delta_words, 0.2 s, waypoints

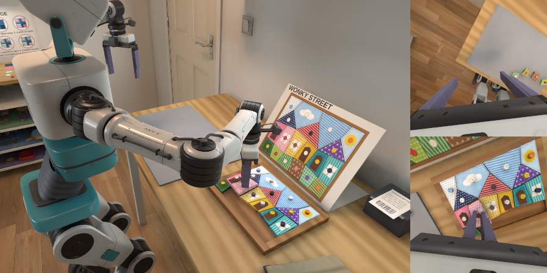R 133 622 735, 0 100 0, -3 0 -100, 13. L -355 406 1211, 0 100 0, 92 0 -40, 128. Base. Camera 1451, 0 52 86, 100 0 0

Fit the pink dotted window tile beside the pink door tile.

R down 1 away 1 close 12 B500500500
